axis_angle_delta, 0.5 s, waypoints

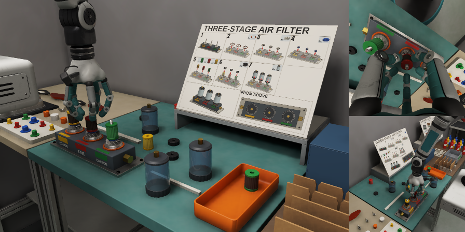R 382 77 124, 0 0 -100, 42 91 0, 45, tips 0 -31 147, 28 -9 147, 18 24 147, -18 25 147, -29 -9 147. Base. Camera -79 -615 391, 72 61 -33, 64 -77 -3

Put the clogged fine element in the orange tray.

position: 0.0 0.0 -1.4; rotation: -0.61 0.79 -0.01 0.1; gripper: 1.2; thumb: 0.0 1.1 -0.1; index: -1.1 0.4 -0.2; middle: -0.7 -0.9 -0.1; ring: 0.8 -1.0 -0.2; little: 1.2 0.4 -0.2
base: 0.0 0.0 0.0
